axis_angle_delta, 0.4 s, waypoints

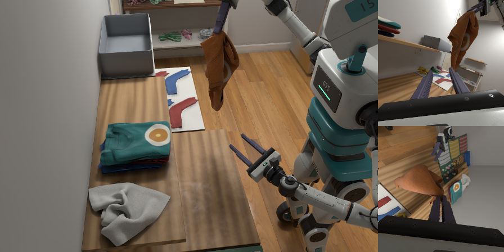R 546 -194 1398, 39 56 -73, 42 59 69, 6. L 502 84 1063, 46 -89 4, -81 -41 42, 51. Base. Camera 837 1024 2006, -11 -74 -66, -99 15 0

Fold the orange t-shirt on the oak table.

right position: -0.1 1.5 -1.2; rotation: 0.09 -0.01 1.00 10.5; gripper: 0.7
left position: -1.2 -1.9 -1.8; rotation: 0.44 -0.83 -0.35 10.9
base: 0.0 0.0 0.0
